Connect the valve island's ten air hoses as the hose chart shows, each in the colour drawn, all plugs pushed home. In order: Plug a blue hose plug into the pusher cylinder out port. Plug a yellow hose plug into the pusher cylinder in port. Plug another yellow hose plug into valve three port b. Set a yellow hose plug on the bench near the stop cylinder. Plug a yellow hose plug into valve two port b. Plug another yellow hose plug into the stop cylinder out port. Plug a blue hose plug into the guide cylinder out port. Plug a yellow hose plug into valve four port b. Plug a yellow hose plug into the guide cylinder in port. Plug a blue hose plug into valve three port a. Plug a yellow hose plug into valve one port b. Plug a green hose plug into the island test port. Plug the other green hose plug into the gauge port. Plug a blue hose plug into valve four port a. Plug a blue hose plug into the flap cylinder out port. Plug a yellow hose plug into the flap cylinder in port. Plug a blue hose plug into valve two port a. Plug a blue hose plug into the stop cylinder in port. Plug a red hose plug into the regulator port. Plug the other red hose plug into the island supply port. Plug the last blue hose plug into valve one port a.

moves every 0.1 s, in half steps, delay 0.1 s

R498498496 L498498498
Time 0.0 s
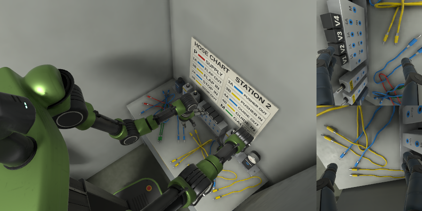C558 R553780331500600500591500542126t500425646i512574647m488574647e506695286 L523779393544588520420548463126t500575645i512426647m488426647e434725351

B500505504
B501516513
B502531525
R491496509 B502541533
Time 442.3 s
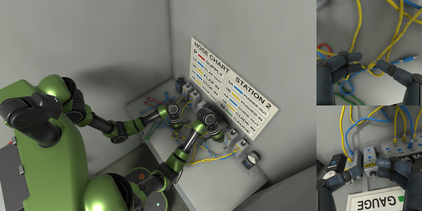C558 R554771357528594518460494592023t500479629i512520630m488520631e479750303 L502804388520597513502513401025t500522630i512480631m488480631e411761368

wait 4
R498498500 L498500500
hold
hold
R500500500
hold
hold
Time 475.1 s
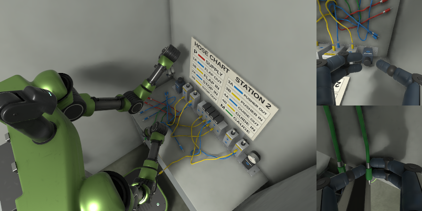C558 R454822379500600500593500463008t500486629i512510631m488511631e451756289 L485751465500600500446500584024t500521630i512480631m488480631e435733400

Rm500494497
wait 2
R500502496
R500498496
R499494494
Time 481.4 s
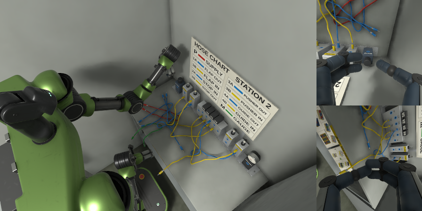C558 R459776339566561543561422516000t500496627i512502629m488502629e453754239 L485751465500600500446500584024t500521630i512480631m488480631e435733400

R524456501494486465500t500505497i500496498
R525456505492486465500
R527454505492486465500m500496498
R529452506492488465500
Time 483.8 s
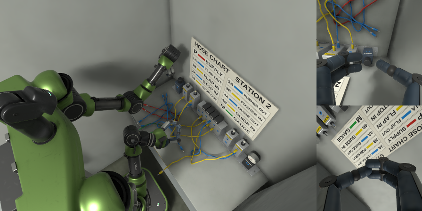C558 R501715353583515554462445574000t500496627i512502629m488502629e446758275 L485751465500600500446500584024t500521630i512480631m488480631e435733400

R548430510468494498500
R546432510468494500500
R544434511468492502500
R546434512468492502500
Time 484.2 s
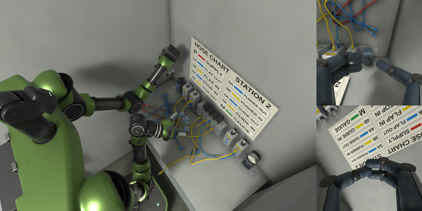C558 R510703355581525553458462582000t500496627i512502629m488502629e450754294 L485751465500600500446500584024t500521630i512480631m488480631e435733400

R548434512470492502500
R544440511474494501500
R537450509478494503500
R527462505484494502500
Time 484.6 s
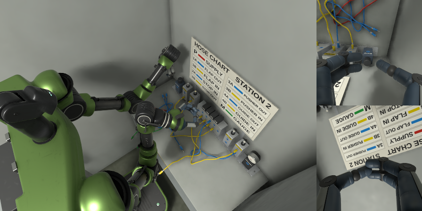C558 R519692358578537551455477586000t500496627i512502629m488502629e458746312 L485751465500600500446500584024t500521630i512480631m488480631e435733400

R518472502490496499500
R510484499
R504492498
R500496496500500500500
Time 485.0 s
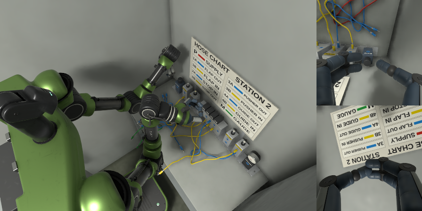C558 R523686360576541549453484587000t500496627i512502629m488502629e462741318 L485751465500600500446500584024t500521630i512480631m488480631e435733400

R500498496
hold
hold
hold
hold
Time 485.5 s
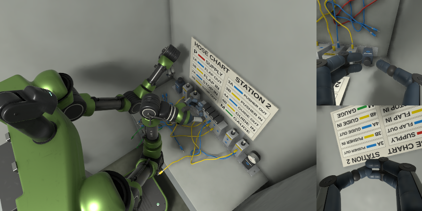C558 R523686359576542549453484587000t500496627i512502629m488502629e463741318 L485751465500600500446500584024t500521630i512480631m488480631e435733400

R498500496
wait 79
R495508493505500495500t500503499i500497499m500497499 L493502495500498500500
R489518491513502490500t500504498i500497498m500497498 L487508492500496500500
R480534488522504485500t500501499i500499499m500499499 L476516487500494500500
R476544485530504480500t500498501i500503500m500503500 L468520484500494500500
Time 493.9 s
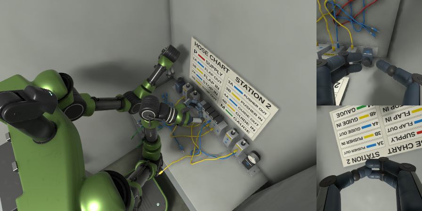C558 R523688359578538550453483586000t500496628i512502630m488502630e461743315 L484752465500600500445500583024t500521630i512480631m488480631e434734399

R472550483533504478500t500492502i500509501m500509501 L462524483500492500500
R470552484535504477500t500495502i500506501m500506501 L462526483500492500500
R466558486533504488500t500492501i500508501m500508501 L462526485500490502500
R462568489531504502500t500496500i500504500m500504500 L462528487500490502500
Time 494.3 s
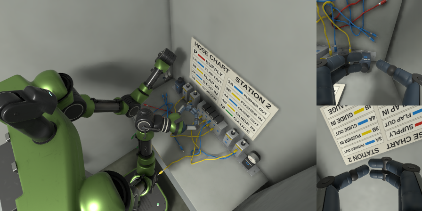C558 R517697357583515554452471583002t500490629i512509630m488509631e451755291 L477757462501600500441500580024t500521630i512480631m488480631e428740396

R459576491527504519500t500494500i500506500m500506500 L462528487500490500500
R457584493526504529500i500504500m500504500 L460530487500492500500
R453584496526506531500t500495500i500505500m500505500 L458528487500492500500
R451582496530506531500i500504500m500504500 L458528487500492500500
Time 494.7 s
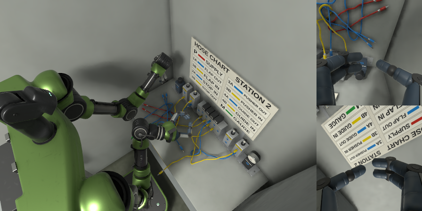C558 R511709356583514554457454578013t500484629i512514630m488514631e448757282 L471762460500600500436500577024t500521630i512480631m488480631e424743394

R451580498532506526500t500496500i500504500m500504500 L460528487500492500500
R454578500533506526500i500503500m500503500 L460528487500490500500
R458576503533508526500 L460528487500490500500
R461572507534508528500 L460528487500490500500
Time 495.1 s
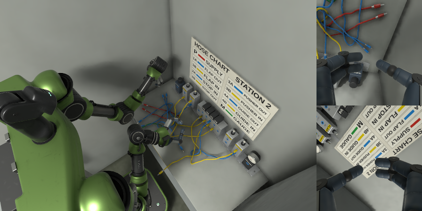C558 R502724356583517554469434568022t500480629i512519631m488519631e446758272 L464767458500600500432500574024t500521630i512480631m488480631e419747390

R463568509532508528500 L462528489500492500500
R465566508530508531500 L462528489500492502500
R467562508526508533500 L467524490500492502500
R469558508525508535500 L472518489500494500500
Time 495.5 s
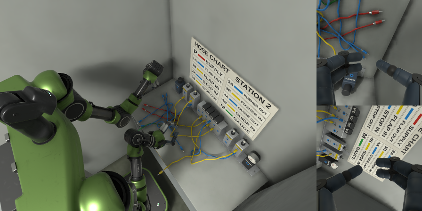C558 R496737358583520553486417554023t500479629i512520631m488520631e446759266 L457773457500600500428500570024t500521630i512480631m488480631e414750387

R469552512523510535500 L481512490500496500500
R469550514521510538500 L485510492
R470544516519512538500 L491504495500498500500
R472540518517512538500
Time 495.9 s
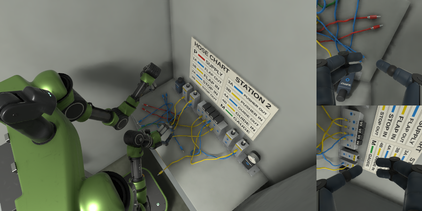C558 R490748360580530551508409541023t500479629i512520631m488520631e446759265 L453776455500600500426500568024t500521630i512480631m488480631e411751385

R472538520515514538500
R472538520515514538500
R472536520515516538500
R474534519513516537500
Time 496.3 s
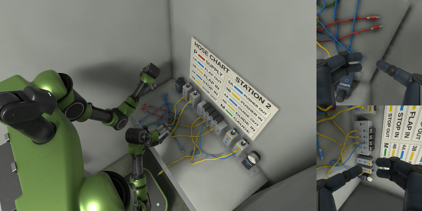C558 R485756364576544548533410530023t500479629i512520631m488520631e446759268 L453776455500600500426500567024t500521630i512480631m488480631e410751385

R474534519511518537500
R476534519511518537500
R476534521511520537500
R476534521511520537500
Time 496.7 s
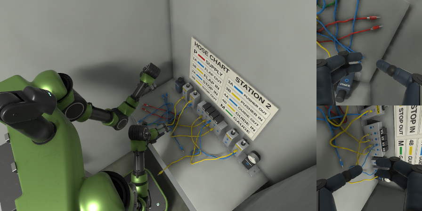C558 R480763368570557544555419518023t500479629i512520631m488520631e446758272 L453776455500600500426500567024t500521629i512480631m488480631e410751385

R476532521511522537500
R476532521510524535500
R478532521508524535500
R478532521508524533500
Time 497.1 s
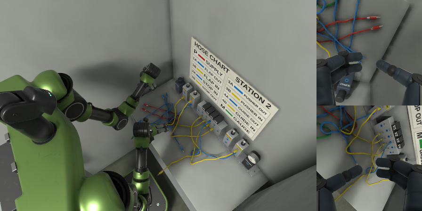C558 R476769372561569538574433504023t500479629i512520631m488520631e447758275 L453776455500600500426500567024t500521630i512480631m488480631e410751385

R478532521506526533500
R476534521506528533500
R479534523504528534500
R479534523504528532500
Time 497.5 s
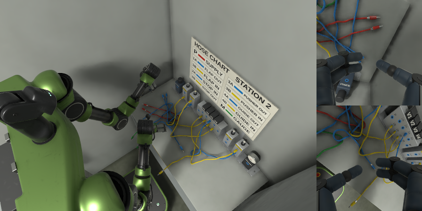C558 R472776376551580532585450488023t500479629i512520631m488520631e447758278 L453776455500600500426500567024t500521630i512480631m488480631e410751385

R479534523502528530500
R479536523502530530500
R480536521500530530500
R482534520500532530500
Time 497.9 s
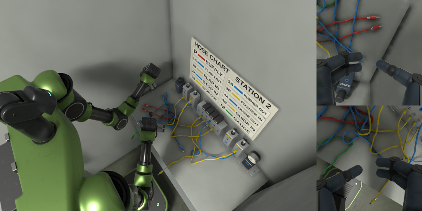C558 R468782381540588525590467471023t500479629i512520631m488520631e448757282 L453776455500600500426500567024t500521629i512480631m488480631e410751385

R482534520500532528500
R482536520498532529500
R483536522495532527500
R483536522495532527500
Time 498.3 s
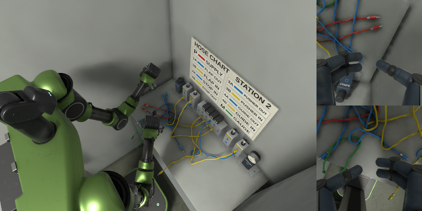C558 R464789385528595517587483453023t500479629i512520631m488520631e449756285 L453776455500600500426500567024t500521630i512480631m488480631e410751385

R480536521493534525500
R480536521493534525500
R483536522493534525500
R487536522491534523500
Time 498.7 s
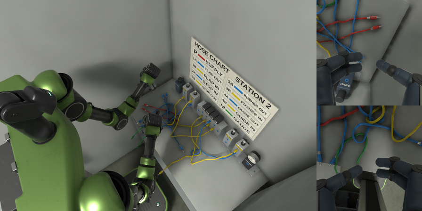C558 R460796389514599508576494436023t500479629i512520631m488520631e450755290 L453776455500600500426500567024t500521630i512480631m488480631e410751385

R488534520492532519500
R488530516494526513500
R489522511497520508500
R493516507499516504500
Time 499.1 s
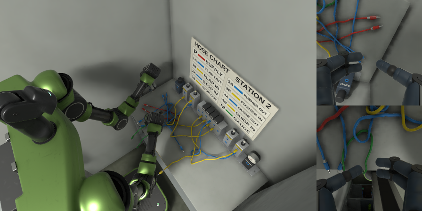C558 R458803393503600501563499422023t500479629i512520631m488520631e451754294 L453776455500600500426500567024t500521630i512480631m488480631e410751385

R496508502
hold
hold
hold
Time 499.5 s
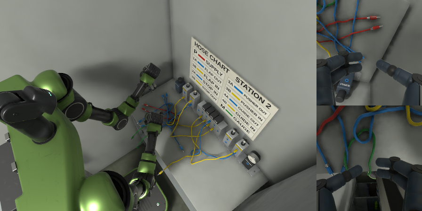C558 R457805395501600500557499418023t500479629i512520631m488520631e451754295 L453776455500600500426500567024t500521630i512480631m488480631e410751385

R502502498500504500500t500501500i500499500m500499500
R506506497500510500500t500501500i500499500
R509514495500518500500t500502499i500498499m500498499
R511518495500522500500t500503500i500497500m500497500
R511524495500526500500t500502499i500499499m500499499
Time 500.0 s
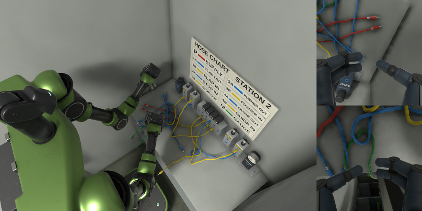C558 R458806395501600499552499415021t500480629i512519630m488519631e451754295 L453776455500600500426500567024t500521630i512480631m488480631e410751385

R513528494500526500500t500501500i500499500m500499500
R513532494502524500500t500502499i500499499m500498499
R512532497502520500500t500499501i500501501m500501501
R508532497502514500500t500502500i500499500m500499500
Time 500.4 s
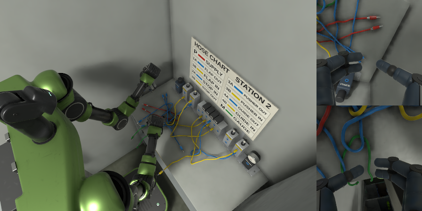C558 R460811394500600499538499408017t500482629i512517630m488517630e451754293 L453776455500600500426500567024t500521629i512480631m488480631e410751385

R504534498500508500500t500500501i500500501m500500501
R501530496
R501526496
R500518498
